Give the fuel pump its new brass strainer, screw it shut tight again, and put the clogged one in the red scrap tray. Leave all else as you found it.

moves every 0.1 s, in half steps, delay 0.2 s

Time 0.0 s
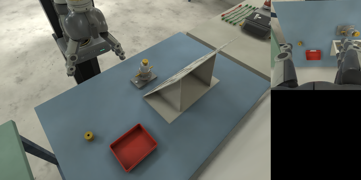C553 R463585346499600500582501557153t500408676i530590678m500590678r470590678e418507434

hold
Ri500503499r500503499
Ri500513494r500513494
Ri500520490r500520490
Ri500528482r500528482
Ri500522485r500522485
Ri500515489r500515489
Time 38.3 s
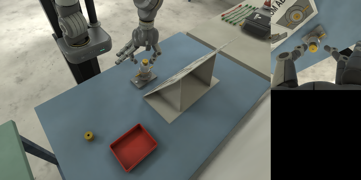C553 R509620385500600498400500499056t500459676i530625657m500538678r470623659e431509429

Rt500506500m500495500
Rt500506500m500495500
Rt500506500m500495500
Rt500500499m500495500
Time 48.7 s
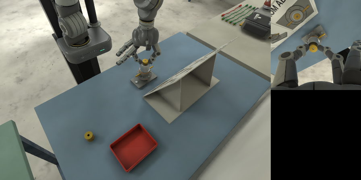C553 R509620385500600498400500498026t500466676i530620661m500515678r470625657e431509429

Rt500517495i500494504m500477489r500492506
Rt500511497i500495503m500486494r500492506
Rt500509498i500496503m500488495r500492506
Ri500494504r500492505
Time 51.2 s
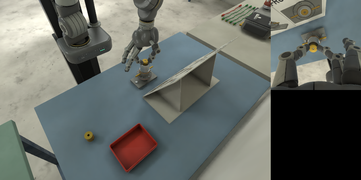C553 R510620385500600498405500468022t500467676i530595677m500513677r470594676e431509429

R500500502500480500500
R500498500502480500500t500521493
R498498502502478500500
R500498502500478500500
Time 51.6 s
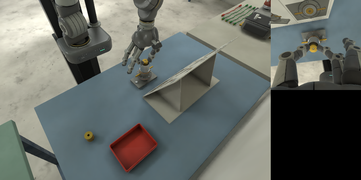C553 R510620385501600498412500453021t500468676i530595677m500513677r470594676e431509429

R500498500500478500500
R500498502500480500500
R500498502500480500500
R500498502500478500500
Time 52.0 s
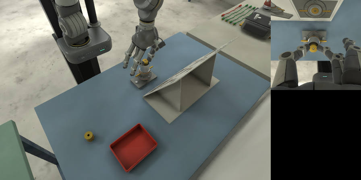C553 R510620385501600498419500441021t500468676i530595677m500513677r470594676e431509429

R500498500500478500500
R500498500500478500500
R500498502500480500500
R500500502502480500500
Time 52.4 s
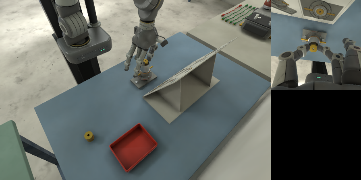C553 R511620385501600498432499427021t500468676i530595677m500513677r470594676e431509429

R500498500502478500500
R498498500500482500500
hold
hold
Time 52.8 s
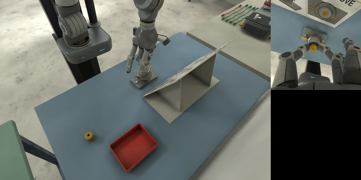C553 R511620385501600499442500418021t500468676i530595677m500513677r470594676e431509428

R498498502500496500500
R500498502500472500500
R502498500500442500500
R504498500502428500500
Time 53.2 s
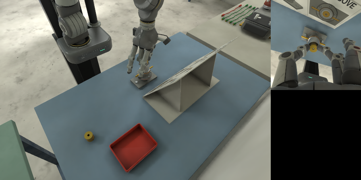C553 R511620385502600498449499414021t500468676i530595677m500513677r470594676e431509428

R502498502502426500500
R502498502500426500500
R502498502500426500500
R502498504500426500500
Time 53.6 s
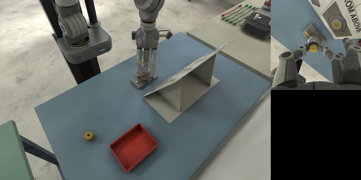C553 R512620385502600500500500400021t500468676i530595677m500513677r470594676e431509427

R502498504500426500500
R502498504500426500500
R500498504500426500500
R500498504500426500500
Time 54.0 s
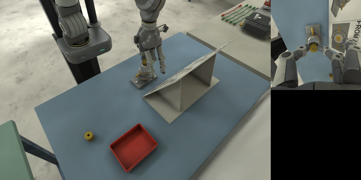C553 R513620386502600501554500416021t500468676i530595677m500513677r470594676e432509427

R500498506500426500500
R498498504500428500500
R498500504500428502500
R498500506500426502500
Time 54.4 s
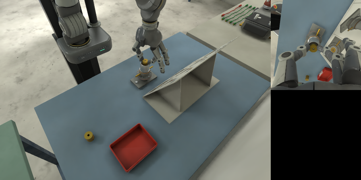C553 R513620387502600501588499452021t500468676i530595677m500513677r470594676e432509426

R496498504500426500500
R496498504500428500500
R496500504500428500500
R494500504500426502500
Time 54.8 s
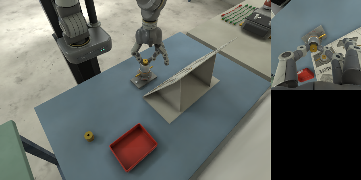C553 R512620388500600502599499513021t500468675i530595677m500513677r470594676e432509426

R494498502500426502500
R494498502500430500500
R496498502500456500500
hold
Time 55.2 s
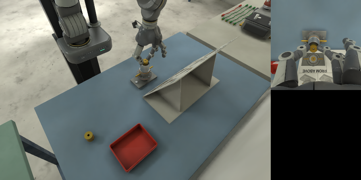C553 R512620388499600502581500559021t500468675i530595677m500513677r470594676e431509425

R500500500500498500500
R498498500500500500500t500516495i500499500m500477489r500499501
Rt500510497i500498501m500485494r500498501
R500500500500500500500i500499500r500499501
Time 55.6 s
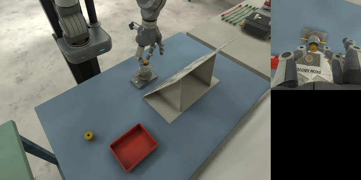C553 R511620388499600502567499574021t500468675i530595677m500513677r470594676e431509425

Ri500499500
R500498500t500509498m500486495
Ri500501499r500501500
Rm500486494
R500498500
R498496500
hold
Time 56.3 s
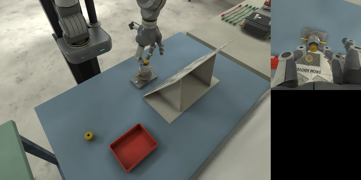C553 R511620389499600502567499574023t500467676i530594676m500513678r470594677e431509425

R500500500t500512497i500501500m500483493
Rt500513496m500482491
hold
hold
Rm500482492
hold
Rt500509498i500499501m500487495r500499500
hold
Ri500499500
Rt500510497r500501500
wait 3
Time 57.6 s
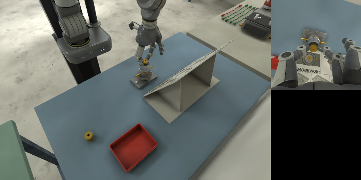C553 R511620389499600502567499574023t500468676i530594676m500513678r470595677e431509425

hold
R498500500
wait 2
Rt500507498m500490496
Rt500502500m500497499
Rt500499500m500501500
Rt500498500m500502500
R500500500t500496500m500503500
Rt500495500i500502499m500505500r500502499
Rt500487500i500515493m500521500r500516491
Rt500489500i500517491m500521500r500521488
Rt500494500i500520488r500521487
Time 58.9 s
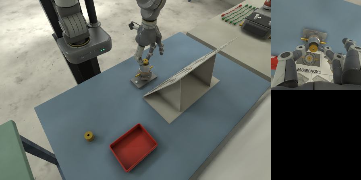C553 R511620389499600502567499574030t500464676i530594676m500517678r470595677e431509426

Rt500501500i500516489r500516489
Rt500504500i500514490r500510492
Ri500509493r500507494
hold
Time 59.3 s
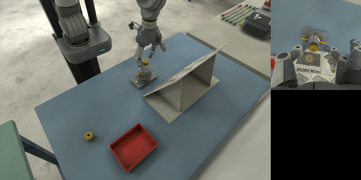C553 R511620389499600502567499574059t500456676i530615665m500537678r470617663e431509426

hold
R498500496498510500500t500505500i500501499m500495500r500501499
R498502492496520498500t500505500i500501499
R498502492496526498500t500505500
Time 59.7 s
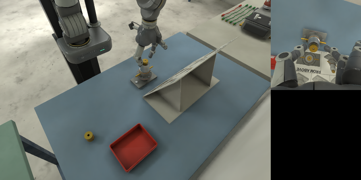C553 R511620388499600502567499574056t500459676i530624658m500538678r470624658e431509426

R500502494498530500500t500506500m500495500
R500500494500534500500t500504499i500501499m500495499
R500500496500540500500t500513497i500498501m500481495r500495504
R500500498500562500500t500505499i500501499m500494499r500499500
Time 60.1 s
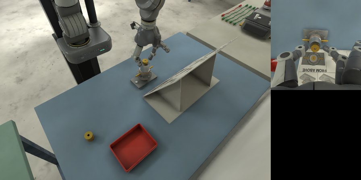C553 R511620387500600499580501560046t500464676i530623658m500533678r470624657e431509426

R500500500500586500500t500511497i500499501m500486496r500495504
R498500498500596500500t500496501i500505496m500509503r500503497
R498500500500598500500
R500500500500596500500t500493502i500504496m500512503r500504497
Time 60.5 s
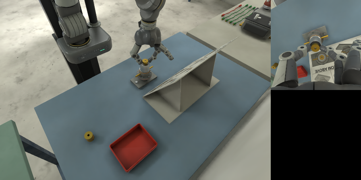C553 R511620387499600500597501525028t500471675i530620661m500523676r470621659e431509426

R500500500500594500500t500496501
R500500500500594500500t500499501i500503497m500501500
R500500502500594500500i500504496
R500500502500594500500i500503497
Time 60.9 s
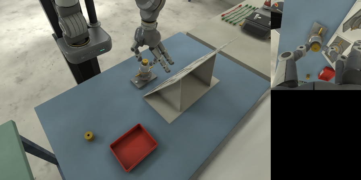C553 R511620387499600500583501445042t500467676i530622660m500532679r470625656e432509427

R500500500500596500500i500505496
R500498500500596500500m500499500
R500498498500594500500i500504496
R500500500500594498500i500501499
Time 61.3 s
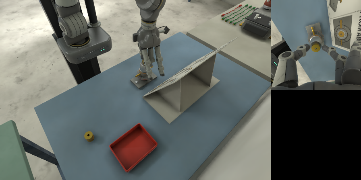C553 R511620387499600501525501403041t500467676i530621660m500532678r470625657e432509427

R500500500500594500500
R498500500500592500500
R500502500498592500500
R500500500498594500500
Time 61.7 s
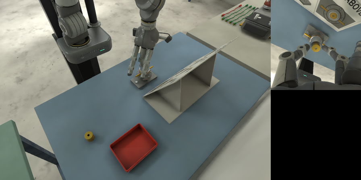C553 R512620387500600501453501412040t500467676i530625656m500531678r470625657e432509428

R500500500500596500500
R500500498500596500500
R500500500500596500500
R500498500500580500500
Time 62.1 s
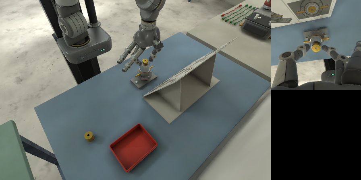C553 R512620387501600500406501465040t500467676i530625657m500531678r470625657e432509428

R500498500500550500500
R500500500500524500500
R500500500500510500500
hold
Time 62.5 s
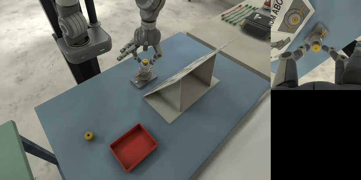C553 R512620386501600500403501523040t500467676i530625657m500531678r470625657e433509429

hold
R498500502t500504500m500496500
R496502502t500506500m500494500
hold
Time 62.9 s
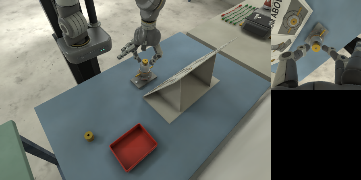C553 R512620386501600500404501527040t500468676i530625657m500531678r470625657e433509429

Rt500506500m500494500
Rt500501500m500494500
Rm500494500
Rm500498499
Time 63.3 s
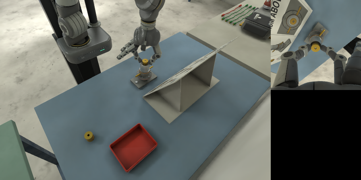C553 R511620386501600500404501527028t500473676i530625657m500524678r470625657e432509429

R500500500t500506498i500498502m500495498r500498501
Rt500510497i500494505m500490496r500494505
Rt500513496i500493506m500485495r500493506
Ri500493506r500492506
R500500500500496500500i500492506m500485495r500492506
R500500500500478500500i500492506r500492506
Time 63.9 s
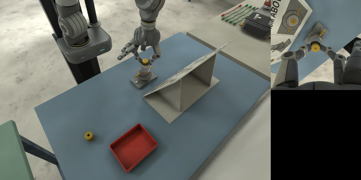C553 R511620386501600500404501527025t500474676i530620661m500522678r470620660e432509429

R500500500500458500500t500510497i500492506r500492505
R500500500500432498500i500492505r500492505
R500500500500412498500i500492505r500492505
R500500500500404500500i500495503r500492505
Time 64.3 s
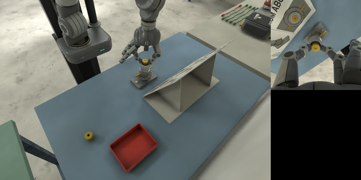C553 R511620386500600500401500511025t500474676i530612667m500522678r470611667e433509429

R500500500500402500500i500495503r500492505
R500500500500402498500i500495502r500492504
R500500500500404498500
R500500500500404500500i500497501
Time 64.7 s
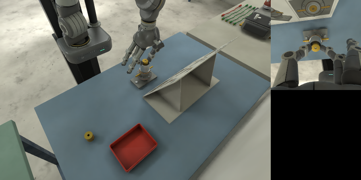C553 R511620387500600500418500443025t500475676i530605672m500523678r470602673e432509428

R500500502500402500500i500495502r500497501
R500500502502402500500
R498500502502404500500
R500500502502404500500
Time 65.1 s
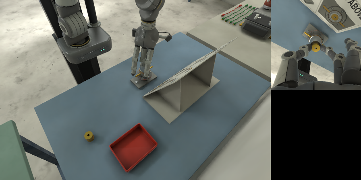C553 R511620387500600500478500402025t500475676i530599674m500523678r470596676e432509428

R498500502500402500500
R498500502500402500500
R498500502502404502500
R498500500502404502500
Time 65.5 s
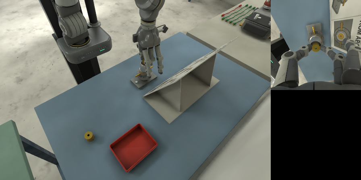C553 R511620387500600500551500414024t500476676i530596676m500523678r470594676e431509428

R498500502500404500500
R498500500500402500500
R498500500500402502500i500499501m500483493
R500500500500404502500
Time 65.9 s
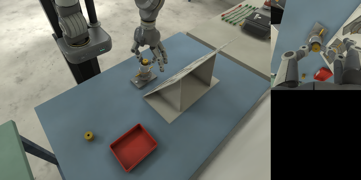C553 R511620387500600500596500471024t500476676i530596676m500523678r470594676e431509428

R500500498500404502500
R500500498500404502500m500485494
R500500498500404500500
R500498498500402500500
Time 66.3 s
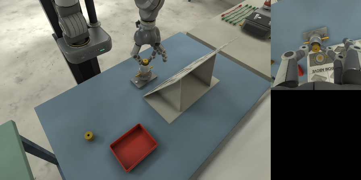C553 R510620387500600500590500544024t500476676i530595676m500522678r470594676e431509427

R502498498498402500500
R502500498498404500500
R502498500498406500500
R502498500500424500500
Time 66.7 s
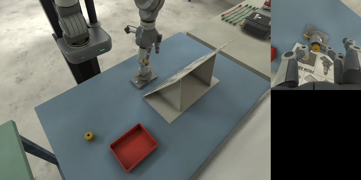C553 R510620386500600500536500593024t500476676i530595677m500522678r470594676e431509426

R502498500500446500500
R502498502498470500500
hold
hold
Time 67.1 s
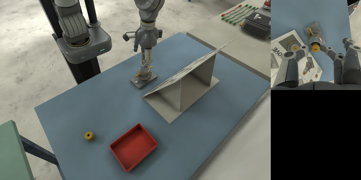C553 R510620386500600500483500599024t500476676i530595677m500522678r470594676e431509426

Rt500506498m500488496
Rt500502499m500496499
Rt500499500m500501500
Rt500498500m500503500
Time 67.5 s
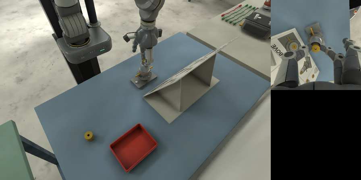C553 R510620386500600499475501597024t500475676i530595677m500522678r470594676e430509426

R502500500t500497500m500504500
Rt500496500m500505500
R500500500t500495500i500515492m500505500r500514493
Ri500522487r500520489
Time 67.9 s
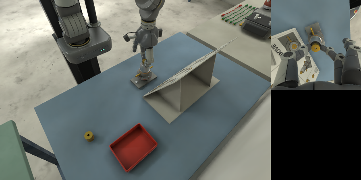C553 R511620386500600499475501597029t500473676i530595677m500525678r470594676e431509426

Ri500522486r500522487
Ri500514490r500516489
Ri500510492r500512491
Ri500507494r500508494
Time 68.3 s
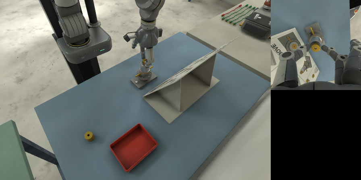C553 R511620386500600499475501597037t500469676i530613666m500529678r470612667e430509426

R500500500500504500500
R500500500500520500500
R500500500500542500500r500502498
R500500500500568500500i500501499r500502498
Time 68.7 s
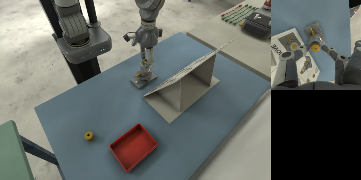C553 R511620386500600499478501598038t500468676i530623658m500529678r470623659e431509426

R500498500500588500500
R500498500500596500500
R500500500500596500500r500503497
R500500500500596498500
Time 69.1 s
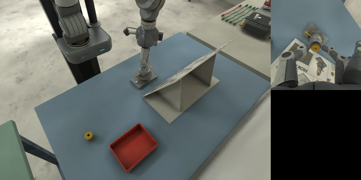C553 R511620386499600499533501594038t500468676i530624657m500529678r470622659e431509426

R498498500500596498500
R498498500500596500500
R500500500500596500500
R502500500500596500500
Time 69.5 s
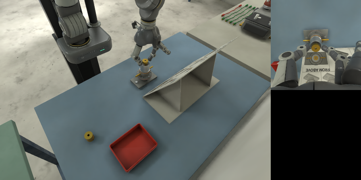C553 R510620387499600499589501546038t500468676i530625657m500529678r470622659e431509427

R500498500500596500500
R500500500500596500500
R500500500500596498500
R500500500500596498500
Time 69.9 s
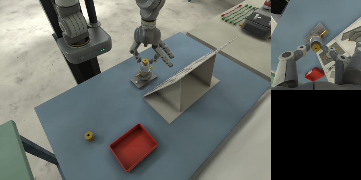C553 R511620387499600500596501474038t500468676i530625657m500529678r470622659e431509427

R500500502500598500500
R500502500500598500500
R500500500500596500500
R498498500500596498500
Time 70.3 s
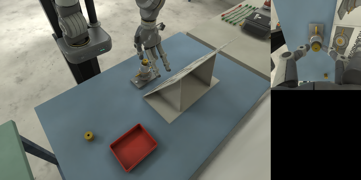C553 R511620387499600500552501415038t500468676i530625657m500529678r470622659e432509428

R500500500500596498500
R500500500500596500500
R500500498500596500500
R502500500500596500500
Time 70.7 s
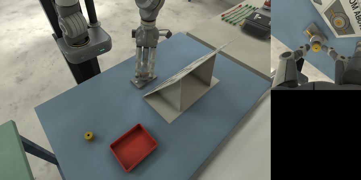C553 R511620387500600501481501402038t500468676i530625657m500529678r470622659e432509428

R500500500500596500500
R500500500500596500500
R500498500500596500500
R500498500500596500500
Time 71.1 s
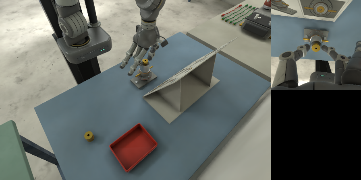C553 R512620387500600500419501441038t500468676i530625657m500529678r470622659e432509429

R500500500500592500500
R500502500500576500500
R500500500500554500500
R500500500500528500500
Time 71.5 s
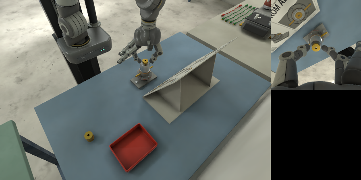C553 R512620386501600500400501508038t500468676i530625657m500529678r470622659e433509429

hold
hold
Rt500505500m500496500r500502498
Rm500495500
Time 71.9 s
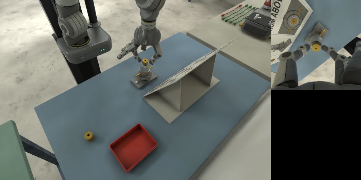C553 R512620386501600500404501527038t500468676i530625657m500529678r470622659e433509429

Rt500505500m500495500
Rt500505500m500495500r500503497
Rt500505500m500495500
Rt500505500m500499500
Rt500502499i500499501m500496499
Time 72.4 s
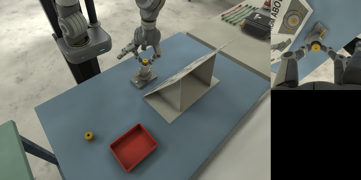C553 R512620386501600500404501526027t500474676i530625657m500524678r470621660e433509429

Rt500504498i500496504m500492497r500501499
Rt500507497i500493506m500487495r500497503
Ri500493506r500493505
Rt500508498i500492506m500487496r500492506
Ri500492506r500492506
Ri500492506r500492505
